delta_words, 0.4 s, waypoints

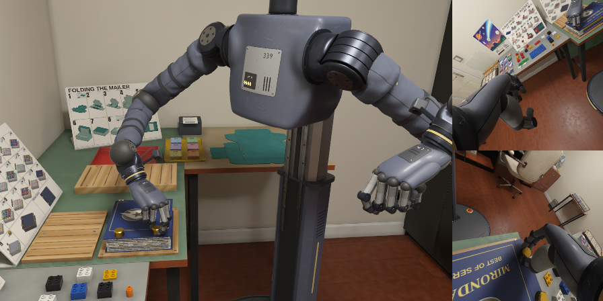R -175 559 894, 3 100 -6, 77 -6 -63, 17, tips 14 30 124, 24 61 125, 6 63 125, -10 43 56, -22 42 51. L 289 327 576, 0 100 0, 98 0 21, 22, tips 16 -21 107, 17 -73 108, 6 -44 74, -10 -40 66, -21 -39 60. Base. Camera 631, 1 35 94, 100 -2 0

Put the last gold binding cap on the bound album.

R right 2 down 1 cw 27 close 15t503518494i498493497m500490495r500500500l501500501 L right 0 close 1t500500500i500500500m500500500r500500499l500500500 B500500500
